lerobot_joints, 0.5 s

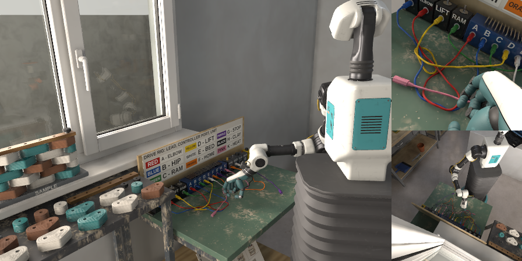R joints -11 38 103 -153 53 -134, 393 -284 38, 8 31 -95, 88 -47 -8, 11, tips 17 28 106, 17 66 108, 7 43 74, -10 40 66, -22 39 59. Torso joints 346. Base. Camera 342 1018 783, 15 -94 -30, -99 -15 -4
{"j1.pos": -10.7, "j2.pos": 37.6, "j3.pos": 103.2, "j4.pos": -152.5, "j5.pos": 52.7, "j6.pos": -133.8, "grip.pos": 12, "thumb_x.pos": 17.3, "thumb_y.pos": 28.4, "thumb_z.pos": 106.2, "index_x.pos": 17.4, "index_y.pos": 65.9, "index_z.pos": 107.7, "middle_x.pos": 6.6, "middle_y.pos": 43.2, "middle_z.pos": 73.8, "ring_x.pos": -10.0, "ring_y.pos": 40.3, "ring_z.pos": 65.8, "little_x.pos": -21.6, "little_y.pos": 39.1, "little_z.pos": 59.4, "t1.pos": 346.3, "forward.pos": 0.0, "left.pos": 0.0, "turn_left.pos": 0.0}

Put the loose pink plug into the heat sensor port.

{"j1.pos": -11.2, "j2.pos": 38.6, "j3.pos": 102.9, "j4.pos": -151.4, "j5.pos": 51.4, "j6.pos": -133.6, "grip.pos": 12, "thumb_x.pos": 17.4, "thumb_y.pos": 27.7, "thumb_z.pos": 107.1, "index_x.pos": 17.4, "index_y.pos": 65.7, "index_z.pos": 107.7, "middle_x.pos": 6.6, "middle_y.pos": 43.4, "middle_z.pos": 73.6, "ring_x.pos": -10.0, "ring_y.pos": 40.3, "ring_z.pos": 65.4, "little_x.pos": -21.4, "little_y.pos": 39.1, "little_z.pos": 59.5, "t1.pos": 346.3, "forward.pos": 42.5, "left.pos": 65.1, "turn_left.pos": -0.5}
